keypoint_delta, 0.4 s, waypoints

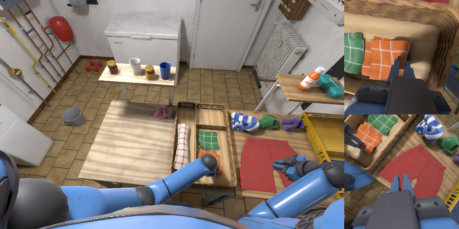R 475 683 210, -11 91 41, 72 -21 66, 12. L 222 876 245, 28 95 13, -10 16 -98, 17. Base. Head 6 54. Camera 917, 0 81 58, 100 0 0

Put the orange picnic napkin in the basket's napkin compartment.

R500500500 L500491496499499485499504486 B500500500
